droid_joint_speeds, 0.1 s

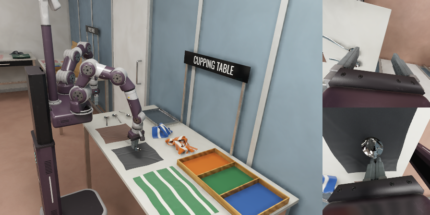R joints 33 22 69 70 21 28 -149, 342 -323 77, -2 22 -98, -99 -11 0, 5. L joints 41 34 29 100 0 17 -42, 329 425 132, 0 0 -100, 0 100 0, 94. Torso joints 807. Base. Camera -288 -1559 885, 52 78 -36, 84 -53 6

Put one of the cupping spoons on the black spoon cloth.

[0.21, 0.45, -0.11, -0.36, -0.09, 0.04, -0.12, 1.00, 0.00, 0.00, 0.00, 0.00, 0.00, 0.00, -0.01, 0.00, 0.000, 0.000, 0.000, 0.00]
